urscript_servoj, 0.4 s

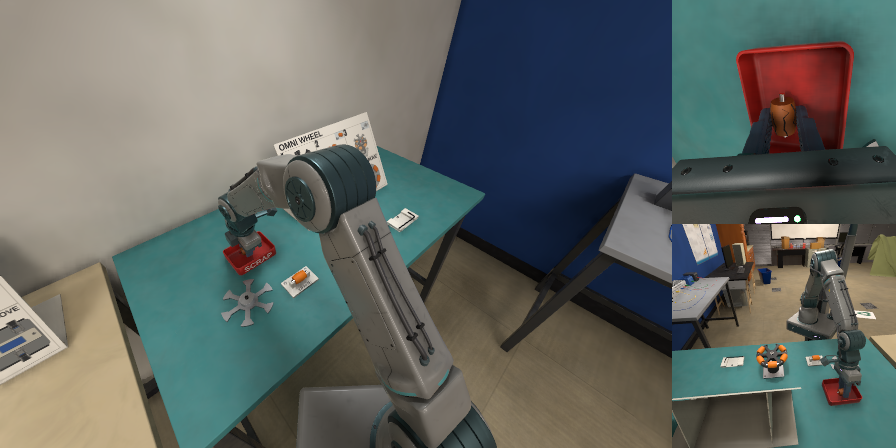R joints -32 38 12 90 -13 35 -81, 537 407 31, 22 19 -96, -72 -63 -29, 26. Torso joints 464. Base. Head -2 43. Camera 7 147 621, 73 -2 -68, -3 -100 0
servoj([-0.5570, 0.6699, 0.2149, 1.5781, -0.2262, 0.6178, -1.4182])
rq_move(194)
set_torso([0.464])
set_base([0.000, 0.000, 0.0000])
set_head([-0.0331, 0.7505])

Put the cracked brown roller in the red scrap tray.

servoj([-0.5601, 0.6892, 0.2151, 1.5588, -0.2268, 0.6432, -1.4183])
rq_move(255)
set_head([-0.0347, 0.7502])
